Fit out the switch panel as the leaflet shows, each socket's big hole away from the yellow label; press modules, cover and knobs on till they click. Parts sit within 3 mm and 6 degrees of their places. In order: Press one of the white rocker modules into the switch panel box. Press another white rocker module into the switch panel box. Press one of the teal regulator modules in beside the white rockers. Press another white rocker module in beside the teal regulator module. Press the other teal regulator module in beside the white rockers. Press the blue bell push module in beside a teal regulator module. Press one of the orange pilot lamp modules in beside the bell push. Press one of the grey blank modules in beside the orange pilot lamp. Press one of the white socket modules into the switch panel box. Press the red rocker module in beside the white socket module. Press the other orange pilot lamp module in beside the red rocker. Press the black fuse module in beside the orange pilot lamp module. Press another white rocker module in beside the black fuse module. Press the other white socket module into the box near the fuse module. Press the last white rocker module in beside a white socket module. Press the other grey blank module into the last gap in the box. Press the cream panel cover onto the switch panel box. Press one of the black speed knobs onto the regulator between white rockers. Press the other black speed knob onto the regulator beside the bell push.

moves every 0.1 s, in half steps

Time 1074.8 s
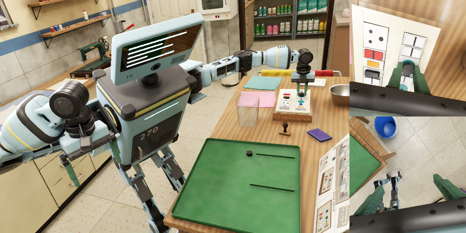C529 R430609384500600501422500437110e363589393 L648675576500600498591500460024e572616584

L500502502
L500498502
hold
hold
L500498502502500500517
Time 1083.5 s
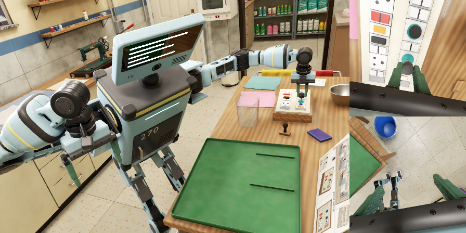C529 R431609384500600501422500437110e363590392 L641668560500600498591500458024e569616588

L506504502
hold
L500500500
hold
L500502500
L498510502500500502500
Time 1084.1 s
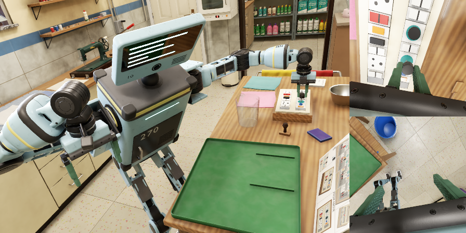C529 R431609384500600501422500437110e363590392 L642669560500600498591499459024e569616588

L496518506
L498516504502500502500
L500510502
L500510500
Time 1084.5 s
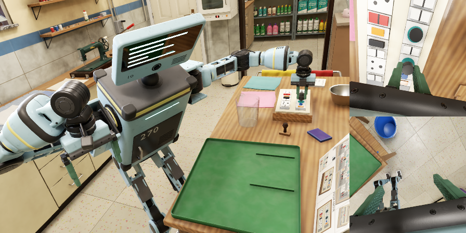C529 R431609384500600501422500437110e363590393 L641672561498600499591501459024e570616588

L500512500
L500514500
L500516500
L500514500
